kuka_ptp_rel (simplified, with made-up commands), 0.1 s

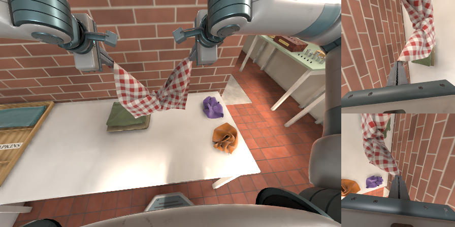R joints 106 39 -81 132 66 -98 0, 599 -152 1338, 72 -1 -70, 70 -1 72, 2. L joints 123 43 -101 133 69 -82 2, 601 170 1338, 72 0 -69, -69 0 -72, 2. Torso joints 854. Base. Head -7 51. Camera 132 -11 1574, 63 -7 -78, -11 -99 0

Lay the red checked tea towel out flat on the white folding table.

R: PTP_REL {A1 -0.01, A2 -0.02, A3 -0.02, A4 -0.05, A5 -0.02, A6 0.02, A7 -0.02}
R: GRIP(0.0)
L: GRIP(0.6)
SET_base({forward 1.4, left 27.4, turn_left -0.04})
